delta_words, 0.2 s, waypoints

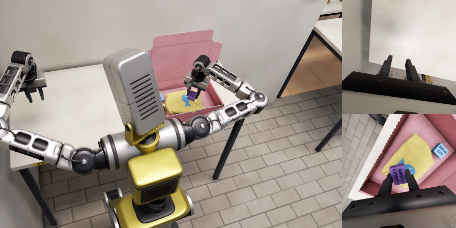R 211 1080 1027, -5 100 2, -93 -5 37, 35. L -477 985 857, 0 100 0, 93 0 37, 36. Base. Camera 1196, 7 77 64, 100 -9 0

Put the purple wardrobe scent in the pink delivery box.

R left 38 down 2 near 21 ccw 8 tipleft 2 close 6 L right 0 B500500500
